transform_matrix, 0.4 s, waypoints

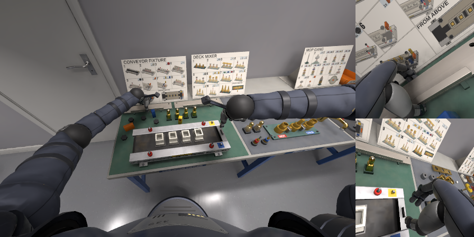R 468 -209 169, 0 0 -100, 90 -44 0, 30, tips 15 24 124, 24 69 126, 6 69 125, -10 40 66, -22 39 58. L 716 209 19, 0 0 -100, -99 -13 0, 53, tips 15 -13 124, 23 -81 125, 6 -81 125, -10 -40 62, -21 -40 56. Base. Head 0 50. Camera 127 0 602, 64 0 -77, 0 -100 0
right matrix: 0.441 0.898 0.000 0.468 0.898 -0.441 -0.003 -0.209 -0.002 0.001 -1.000 0.169; gripper: 0.030; thumb: 0.015 0.024 0.124; index: 0.024 0.069 0.126; middle: 0.006 0.069 0.125; ring: -0.010 0.040 0.066; little: -0.022 0.039 0.058
left matrix: 0.135 -0.991 0.000 0.716 -0.991 -0.135 0.000 0.209 0.000 0.000 -1.000 0.019; gripper: 0.053; thumb: 0.015 -0.013 0.124; index: 0.023 -0.081 0.125; middle: 0.006 -0.081 0.125; ring: -0.010 -0.040 0.062; little: -0.021 -0.040 0.056
base: 0.000 0.000 0.000
head: 0.000 0.874

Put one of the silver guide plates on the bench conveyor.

right matrix: -0.143 0.990 -0.005 0.491 0.990 0.143 0.001 -0.274 0.002 -0.004 -1.000 0.170; index: 0.024 0.069 0.125; ring: -0.010 0.040 0.065; little: -0.021 0.039 0.060
left matrix: 0.136 -0.991 0.001 0.716 -0.991 -0.136 0.000 0.209 0.000 -0.001 -1.000 0.022; gripper: 0.039; thumb: 0.018 -0.052 0.114; index: 0.022 -0.060 0.122; middle: 0.005 -0.061 0.120; ring: -0.010 -0.041 0.058; little: -0.020 -0.041 0.054
